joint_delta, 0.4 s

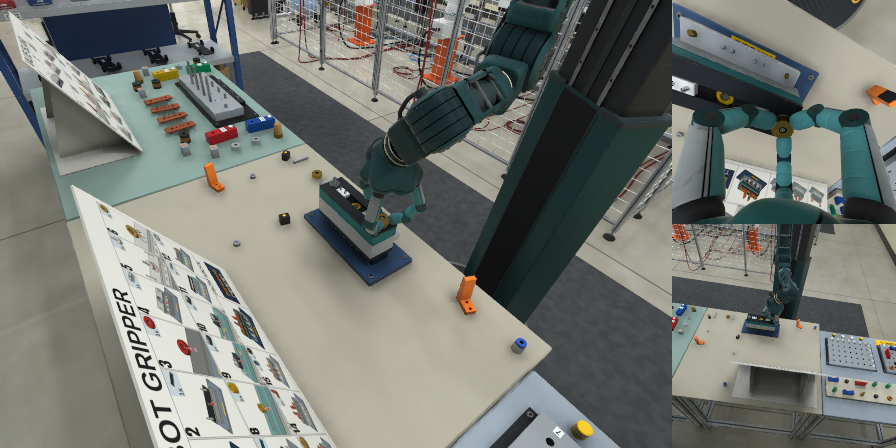R joints -42 10 86 -38 -107 -77, 370 191 105, 0 0 -100, -35 94 0, 20, tips 0 -19 135, 14 8 136, -17 10 136. Torso joints 842. Base. Camera 539 657 551, -13 -72 -68, -99 15 4

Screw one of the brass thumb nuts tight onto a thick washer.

R498498504498497500485t500513491i482489485m519489485 B500500500
